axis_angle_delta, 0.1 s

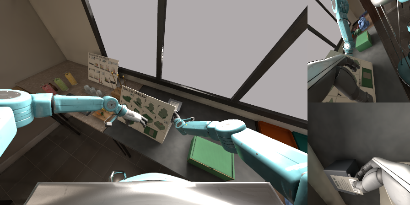R 586 -162 925, 99 15 0, 0 0 -100, 0, tips 15 40 124, 20 51 124, 5 50 125. L 400 105 1040, 0 0 -100, -4 100 0, 83, tips 15 2 124, 21 -95 126, 4 -96 125. Base. Head 0 49. Camera 96 0 1601, 66 0 -75, 0 -100 0

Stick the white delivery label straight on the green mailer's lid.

right position: -1.0 0.2 0.5; rotation: 0.32 0.48 0.81 0.3; gripper: 0.0; thumb: 0.2 1.8 -0.8; index: 0.0 -0.8 -0.4; middle: 0.0 -0.7 -0.3
left position: -0.1 0.0 0.0; rotation: -0.05 -1.00 0.02 0.1; gripper: 8.3; thumb: 0.0 -0.1 0.0; index: 0.0 0.0 0.0; middle: 0.1 -0.1 0.0
base: 0.0 0.0 0.0
